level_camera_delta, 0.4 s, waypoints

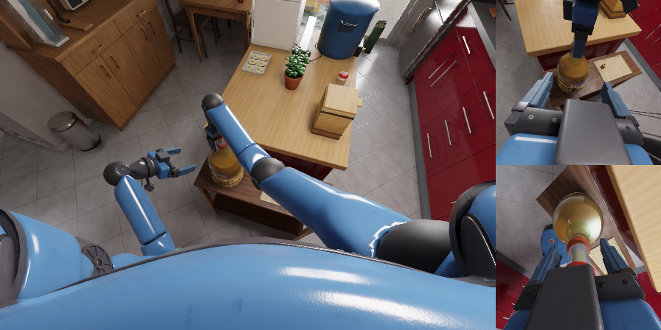R -119 697 491, 0 100 0, 69 0 72, 80. L -242 628 364, 60 57 55, 68 0 -74, 94. Camera 1752, 0 88 47, 100 0 0

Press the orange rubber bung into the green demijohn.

R504412501500500500500 L500500500
